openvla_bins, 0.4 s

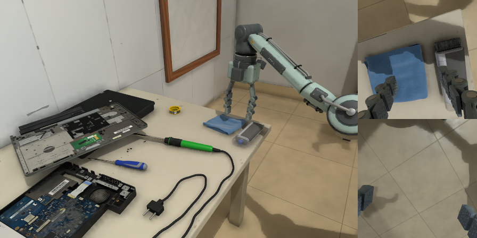R 700 -212 837, 5 86 50, -98 13 -12, 116. L 192 -23 826, -1 89 46, 76 31 -58, 63. Camera 465, -5 -86 -50

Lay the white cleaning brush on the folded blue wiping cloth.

128 128 128 128 128 128 255 145 147 91 138 134 122 137
